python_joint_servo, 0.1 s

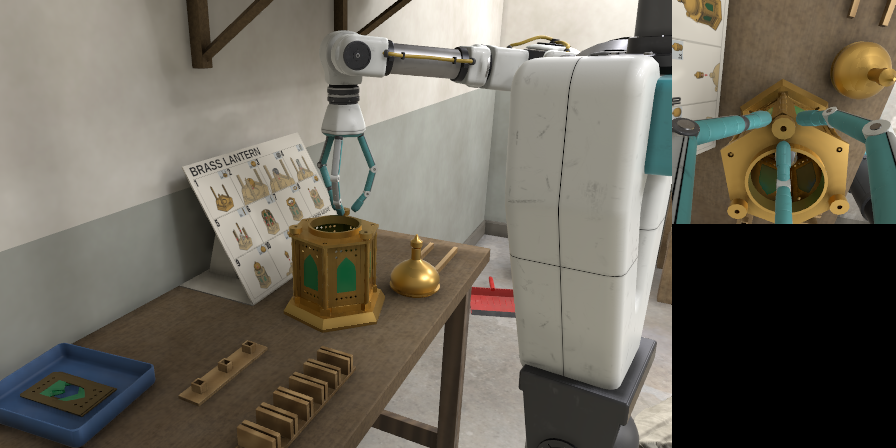R joints 92 62 -84 113 92 -96 -121, 544 -318 181, 0 0 -100, -99 14 0, 30, tips 0 -22 200, 18 10 200, -18 10 199. Torso joints 348. Base. Camera -82 499 511, 59 -74 -33, -79 -62 -1
arm.servo_j([1.610, 1.075, -1.464, 1.965, 1.607, -1.674, -2.112])
arm.gripper.move(0.030)
arm.move_thumb(0.000, -0.022, 0.200)
arm.move_index(0.018, 0.010, 0.200)
arm.move_middle(-0.018, 0.010, 0.199)
torso.move(0.348)
base.move(0.000, 0.000, 0.000)

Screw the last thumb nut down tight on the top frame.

arm.servo_j([1.592, 1.075, -1.450, 1.967, 1.598, -1.676, -2.751])
arm.gripper.move(0.029)
arm.move_thumb(0.000, -0.021, 0.199)
arm.move_index(0.018, 0.011, 0.200)
arm.move_middle(-0.019, 0.010, 0.199)
